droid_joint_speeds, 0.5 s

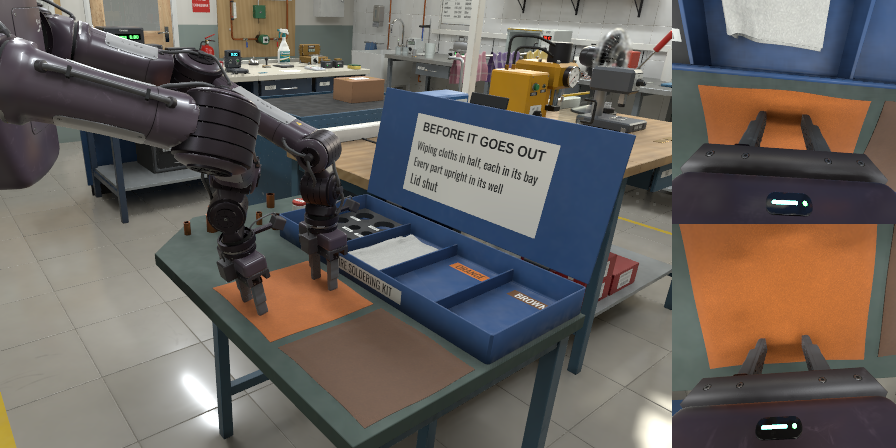R joints 75 3 -113 82 -57 -22 146, 440 59 16, 21 8 -98, 36 -93 0, 50. L joints 76 9 -109 45 -63 0 151, 600 119 17, 6 2 -100, 36 -93 0, 50. Torso joints 782. Base. Camera 316 -875 562, 27 89 -37, 96 -28 3

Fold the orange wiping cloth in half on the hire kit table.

[-0.01, -0.01, -0.01, -0.04, 0.02, 0.01, -0.03, 0.54, -0.03, -0.04, -0.01, -0.08, 0.02, 0.02, -0.03, 0.55, 0.000, 0.000, 0.000, 0.000]
